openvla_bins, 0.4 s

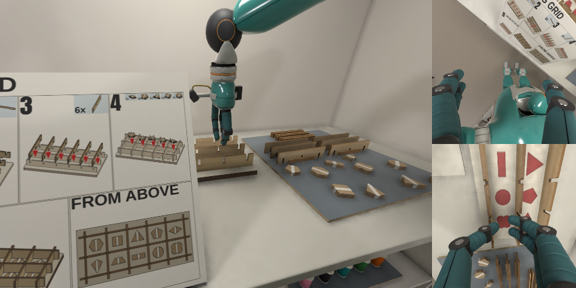R 17 -19 421, 1 86 51, -22 -50 84, 14, tips 0 -17 145, 12 15 147, -12 15 147. L -273 -154 -117, 0 91 42, 70 -30 65, 126, tips 0 75 145, 12 -74 147, -12 -74 147. Base. Head -46 25. Camera 265, 0 -91 -42

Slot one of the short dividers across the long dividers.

190 116 155 126 124 128 26 128 128 128 128 128 128 128 128 128 128 128 128 128 128 128 255 128 128 128 128 128 128 128 128 128 128 128 128 128 128
